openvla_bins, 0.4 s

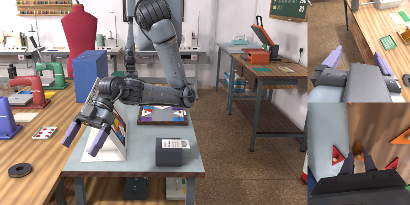R -169 -115 2127, 1 94 34, 98 -7 18, 30. L -212 126 806, -40 83 -39, -85 -18 49, 94. Base. Camera 1489, 0 -94 -34

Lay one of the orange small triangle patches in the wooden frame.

128 128 128 128 128 128 0 128 128 128 128 128 128 255 128 128 128
